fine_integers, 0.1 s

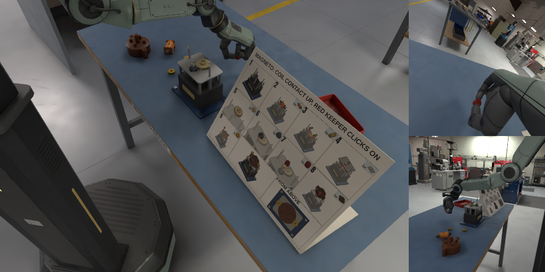R 473 -495 46, 3 -2 -100, 21 -98 3, 5, tips 23 38 129, 24 71 130, 8 54 76, -14 51 68. Base. Camera -461 -545 738, 63 12 -77, 17 -99 -2
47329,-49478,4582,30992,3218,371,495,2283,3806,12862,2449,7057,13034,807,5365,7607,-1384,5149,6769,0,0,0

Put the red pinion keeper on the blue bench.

47273,-49422,969,30830,3867,604,0,2357,4256,12691,2515,6605,12802,806,5367,7598,-1379,5065,6817,-6,1,2
